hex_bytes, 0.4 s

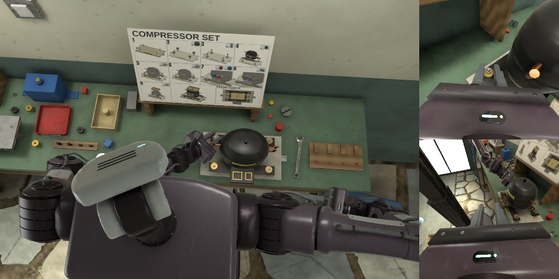R 274 1089 171, -89 40 23, 26 0 97, 24. L 23 1284 445, 61 53 59, 69 0 -72, 21. Base. Camera 1339, 0 95 32, 100 0 0

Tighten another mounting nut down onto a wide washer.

800800800800800800C838027FB7FD800800800FFF800800800
